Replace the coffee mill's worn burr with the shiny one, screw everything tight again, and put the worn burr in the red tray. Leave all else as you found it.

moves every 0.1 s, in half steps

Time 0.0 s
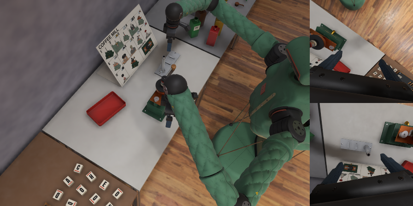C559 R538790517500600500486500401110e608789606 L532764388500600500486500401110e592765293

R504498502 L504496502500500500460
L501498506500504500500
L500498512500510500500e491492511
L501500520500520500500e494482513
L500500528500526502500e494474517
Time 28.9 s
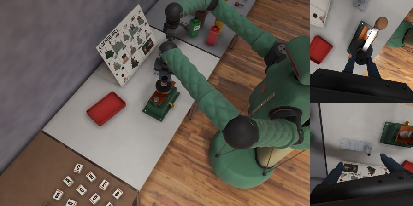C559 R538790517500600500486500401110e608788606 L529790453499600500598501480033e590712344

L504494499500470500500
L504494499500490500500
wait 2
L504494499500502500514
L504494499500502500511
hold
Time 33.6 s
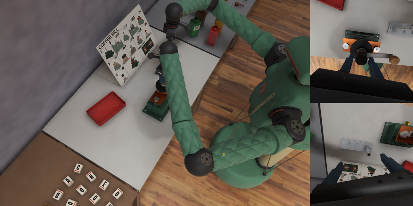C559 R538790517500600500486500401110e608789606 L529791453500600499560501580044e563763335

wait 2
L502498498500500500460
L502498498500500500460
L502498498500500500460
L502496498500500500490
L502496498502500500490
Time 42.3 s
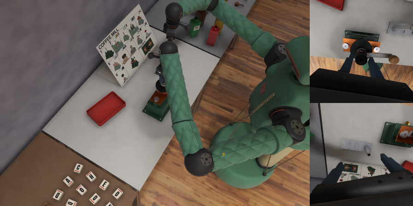C559 R538790517500600500486500401110e608789606 L529790453500600500560500580044e563763335

L502498498
hold
hold
hold
L502496496
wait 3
L502498498500500500460
L502498498500500500460
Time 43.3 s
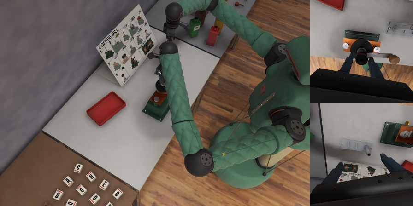C559 R538790517500600500486500401110e608789606 L529790453500600500560500580044e563763335

L502498498500500500460
L502496498500500500460
L502496498
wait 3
L502494498
L502490498
L502488498500488500500e499494506
L502488498502468500500
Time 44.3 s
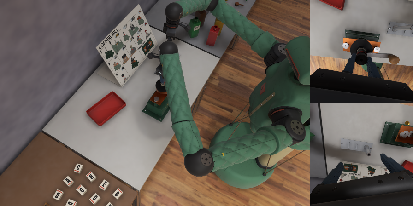C559 R538790517500600500486500401110e608789606 L529790453500600499557500582033e563763335

L502488498500446500500
L502488498500426500500e503484504
L502488498502412502500
L502488496500402502500e505476505
L502488496500398500500
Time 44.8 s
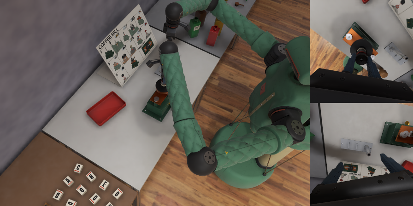C559 R538790517500600500486500401110e608788606 L530790453500600500502500600033e565757334

L502488496500396500500e507472505
L501488496500396502500
L501488496500396502500e509472507
L501488494500396500500
L503488494500398500500e511470507
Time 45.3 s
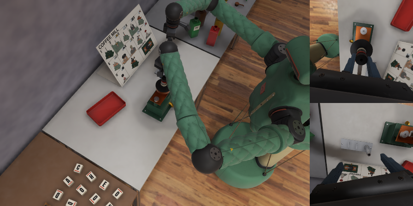C559 R538790517500600500486500401110e608788606 L530790454501600500414500551033e569750334

L503488494500396502500
L503488494500396500500e511470511
L503488494500396500500
L505488495498398500500e510468513
L505490495498396500500
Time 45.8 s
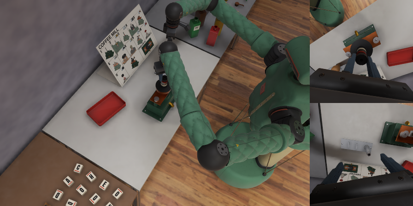C559 R538790517500600500486500401110e608788606 L529790454500600501409501459033e573741334

L505490495498396500500e512466516
L505490495500396500500
L505490495500396500500e514466516
L505490495498398500500
L507490495498398500500e514464520
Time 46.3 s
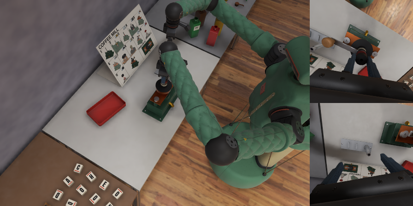C559 R538790517500600500486500401110e608788606 L529790454500600501482500402033e579731336

L507490495500398500500e515462522
L506490497500396498500
L506490497500398498500e517464526
L506490497500400500500
L506490497500402500500e518462531
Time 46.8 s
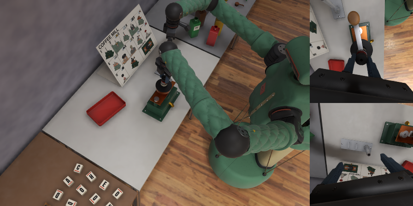C559 R538790517500600500486500401110e608789606 L529790453499600501562501421033e586719340

L506490499500406498500
L506490499500420500500e512470530
L506490499500436500500
L504490499500456498500
hold
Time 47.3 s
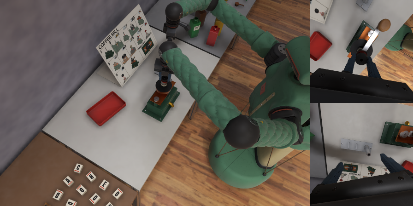C559 R538790517500600500486500401110e608788606 L529790453499600500599500487033e591711344

hold
L504490499500500500500
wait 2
L504490499500500500514
L504490499500500500511
hold
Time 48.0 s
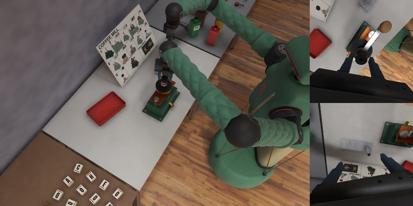C559 R538790517500600500486500401110e608788606 L529789453499600500599501489047e592710344

hold
hold
hold
L500500498
L502502498
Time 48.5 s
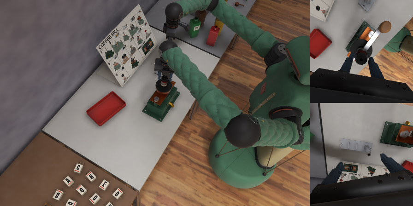C559 R538790517500600500486500401110e608789606 L529790453499600500599501489044e591710345

L504502499500512500500e485512506
L502500496500532500500
L502498496500556500500e472532494
L501498496500574500500
L502498498500586500500e461548489
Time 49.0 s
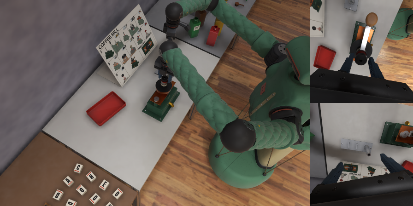C559 R538790517500600500486500401110e608789606 L529790453499600500588501453044e588715342

L502498498500596498500e461552489
L502498498500600498500
L502498498500602500500e463552491
L502498498500604500500
L502496498500604500500e466548496
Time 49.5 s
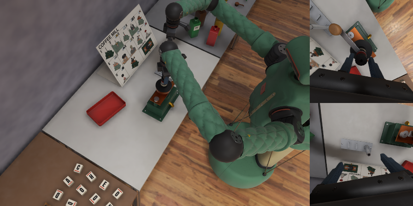C559 R538790517500600500486500401110e608788606 L529790454500600500515500401044e581727337

L502498496500602500500
L502496498500602500500e470544498
L502498498500604500500
L502496498500602500500e473542503
L502500498500604500500
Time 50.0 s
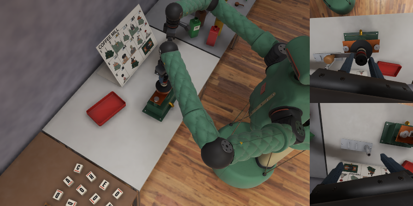C559 R538790517500600500486500401110e608788606 L530790453500600500422500437044e575737335

L502498498500602500500e475542505
L502498498500602500500
L502496498500602500500e477538507
L502498498500602500500
L502498498500602500500e477538507
